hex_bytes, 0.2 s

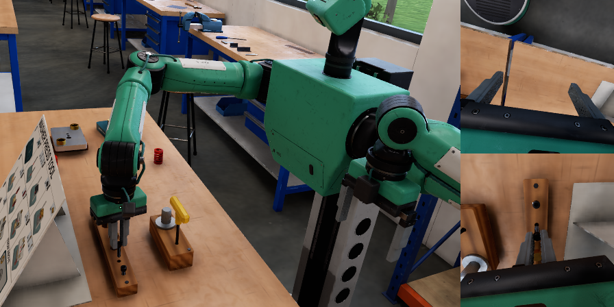R -182 627 793, 0 100 0, -82 0 -58, 12. L 286 421 616, 0 100 0, 51 0 -86, 110. Base. Camera 1592, 5 43 90, 99 -11 0

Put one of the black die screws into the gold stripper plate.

8038017F0800800800FFF800800800800800800000800800800
